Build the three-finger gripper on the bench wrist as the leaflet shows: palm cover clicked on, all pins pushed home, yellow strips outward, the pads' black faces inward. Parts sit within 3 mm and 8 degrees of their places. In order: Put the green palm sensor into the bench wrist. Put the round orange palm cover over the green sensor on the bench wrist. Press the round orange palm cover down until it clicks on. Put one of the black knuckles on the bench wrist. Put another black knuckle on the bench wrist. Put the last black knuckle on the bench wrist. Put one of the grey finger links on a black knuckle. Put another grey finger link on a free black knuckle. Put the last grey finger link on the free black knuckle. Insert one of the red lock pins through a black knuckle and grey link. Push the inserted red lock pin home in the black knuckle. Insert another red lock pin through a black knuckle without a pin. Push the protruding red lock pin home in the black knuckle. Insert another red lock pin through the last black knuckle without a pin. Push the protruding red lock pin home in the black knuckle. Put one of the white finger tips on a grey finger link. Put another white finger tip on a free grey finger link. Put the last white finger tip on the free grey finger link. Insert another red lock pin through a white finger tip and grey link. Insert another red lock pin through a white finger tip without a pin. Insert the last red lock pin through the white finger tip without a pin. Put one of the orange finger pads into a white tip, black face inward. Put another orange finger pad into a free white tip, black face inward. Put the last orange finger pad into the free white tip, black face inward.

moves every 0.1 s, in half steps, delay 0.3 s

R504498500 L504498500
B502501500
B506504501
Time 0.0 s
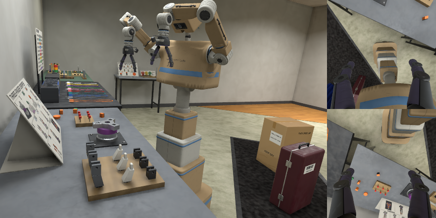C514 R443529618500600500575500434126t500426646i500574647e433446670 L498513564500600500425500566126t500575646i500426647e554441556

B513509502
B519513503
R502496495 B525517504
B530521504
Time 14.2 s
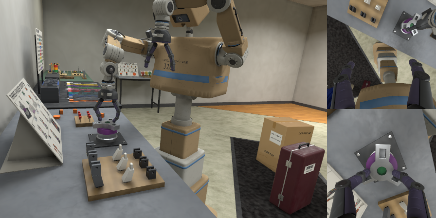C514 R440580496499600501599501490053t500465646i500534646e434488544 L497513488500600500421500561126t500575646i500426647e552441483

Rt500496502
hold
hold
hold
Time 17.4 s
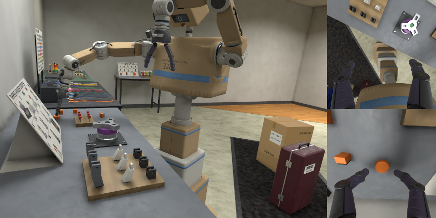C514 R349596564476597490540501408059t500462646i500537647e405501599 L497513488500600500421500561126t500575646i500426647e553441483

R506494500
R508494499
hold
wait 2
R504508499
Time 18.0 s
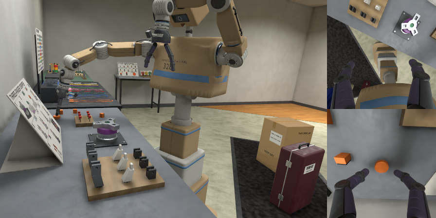C514 R350596563476597490540501408059t500462646i500537647e405501600 L497513488500600500421500561126t500575646i500426647e553441483

R502522499
R502524499
R502518499
R503508501498500501500
R504500500
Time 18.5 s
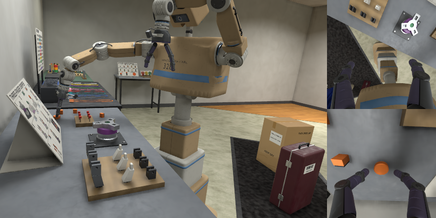C514 R350598563476597490540501408059t500462646i500537647e405503598 L497513488500600500421500561126t500575646i500426647e553441483

hold
hold
Rt500506500i500494500
Rt500512500i500488500
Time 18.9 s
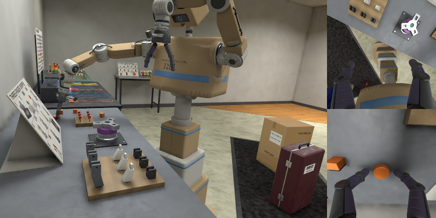C514 R349602563476597490540500408059t500462646i500537647e406505597 L497513488500600500421500561126t500575646i500426647e553441483

Rt500513500i500488500
Ri500491499
Rt500509497i500487496
Rt500519493i500472489
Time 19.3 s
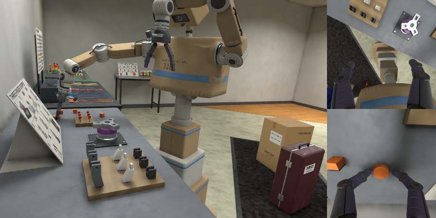C514 R349601563476597490540500408044t500470647i500530647e406505597 L497513488500600500421500561126t500575646i500426647e553441483

R504492500t500528487i500460480
R504480500t500528488i500459480
R507466497502498499500t500528487i500459479
R526452485507490495500i500458479
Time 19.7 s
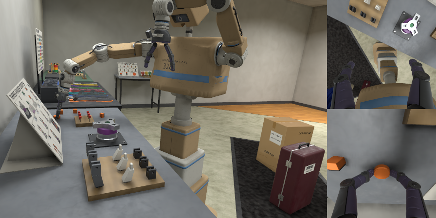C514 R349601563476597490540500408033t500476646i500525646e406505597 L497513488500600500421500561126t500575646i500426647e553441483

R548440470510480492500
R573438450513470489500e501454470
R590444434515464483500e508458445
R599450431514460481500e508464439
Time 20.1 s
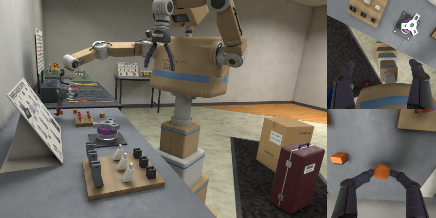C514 R352594560479597491545502411032t500476645i500525646e405501598 L497513488500600500421500561126t500575646i500426647e553441483

R604458431512458482500
R606460430510452481500
R607462428506450483500
R608466425502448484500
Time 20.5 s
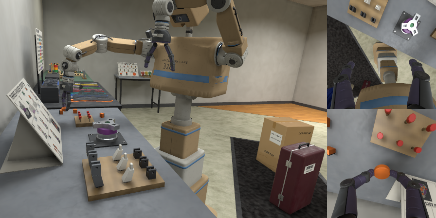C514 R371583547491600496568503426032t500476645i500525646e406492591 L497513488500600500421500561126t500575646i500426647e553441483

R606472426499446486500
R608476425495444487500
R610478424489444489500e524484452
R611482426484444493500
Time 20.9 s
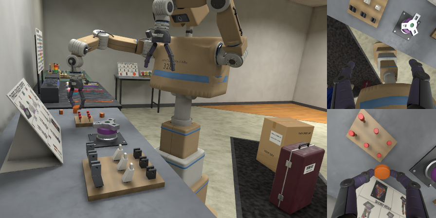C514 R393576531503600499590496457032t500476645i500525646e409486579 L497513488500600500421500561126t500575646i500426647e553441483

R607488434481446497500
R608494431477446501500
R604500431474450506500
R589508441477460507500
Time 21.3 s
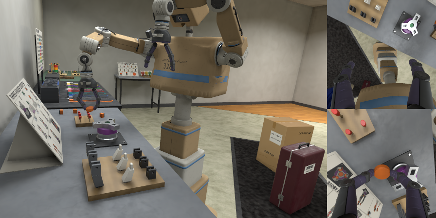C514 R416572514510599493599489498032t500476645i500525646e413483570 L497513488500600500421500561126t500575646i500426647e552441483

R568512454481470507500
R546514469487480505500
R525514486491488504500
R511508496
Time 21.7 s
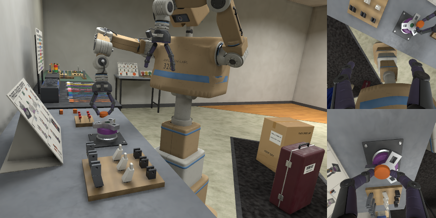C514 R436574500511598481594496533032t500477645i500525646e417484563 L497513488500600500421500561126t500575646i500426647e552441483

hold
hold
hold
hold
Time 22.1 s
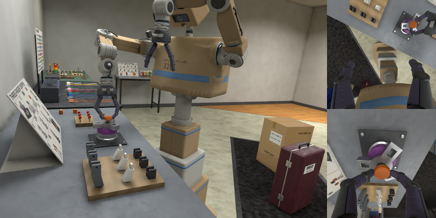C514 R440577496510597476591501541032t500477645i500525646e419487560 L497513488500600500421500561126t500575646i500426647e552441483

hold
R501498502e503496497
R499498503
hold
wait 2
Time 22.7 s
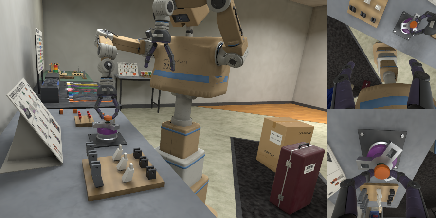C514 R440577496510597476591501541032t500477645i500525646e419486560 L497513488500600500421500561126t500575646i500426647e552441483

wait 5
R503504501504500500500
R502510499507500502500
R503514501
R503512503
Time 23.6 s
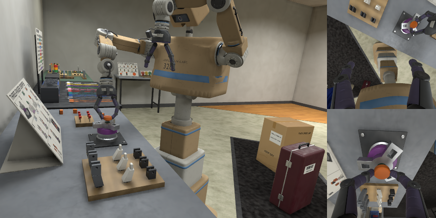C514 R440577496510597476591501541032t500477645i500525646e419486560 L497513488500600500421500561126t500575646i500426647e552441483

Rt500528488i500457478
hold
R503500501
hold
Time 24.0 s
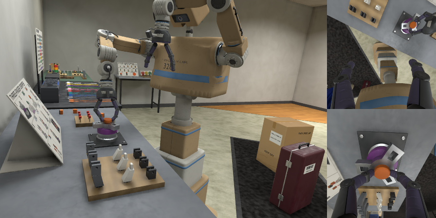C514 R440580496509597479591500541032t500476645i500525646e420488558 L497513488500600500421500561126t500575646i500426647e552441483

hold
Rt500515495i500477492
R503498501t500501500i500499500
Rt500498500i500502500
Rt500496500i500504500
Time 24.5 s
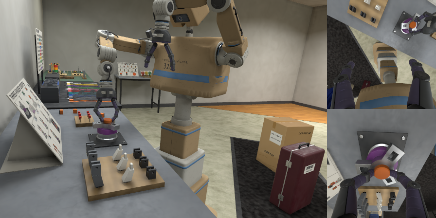C514 R439580496509597479591500541032t500476645i500525646e420488558 L497513488500600500421500561126t500575646i500426647e552441483

Rt500496500i500504500
hold
Rt500497500
Ri500503500
